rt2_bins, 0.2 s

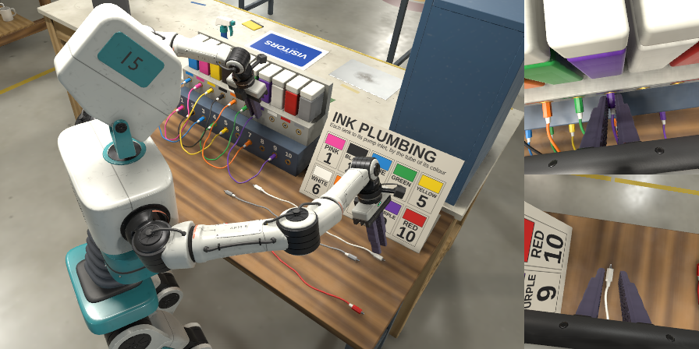R 631 -373 58, 14 -35 -93, -93 -36 0, 25. L 569 226 160, 33 13 -93, 36 -93 0, 13. Base. Camera -88 -870 1071, 39 62 -69, 86 -51 3

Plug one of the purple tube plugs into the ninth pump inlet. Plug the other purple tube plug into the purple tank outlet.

0 128 128 128 128 128 128 206 127 127 128 128 128 128 255 128 128 128
